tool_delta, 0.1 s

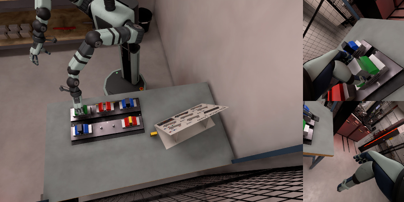R -604 950 700, 0 100 0, -56 0 -83, 81, tips 13 -10 103, 18 89 104, 3 90 105, -11 90 102. L -389 1127 440, -2 100 -1, -21 1 98, 54, tips 13 -6 105, 17 -72 106, 3 -72 106, -10 -74 102. Base. Camera 2129, 7 91 41, 100 -8 0

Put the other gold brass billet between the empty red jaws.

R500500500500500500500 L500500486t500500500i500500500m500500500r500500500 B500500500
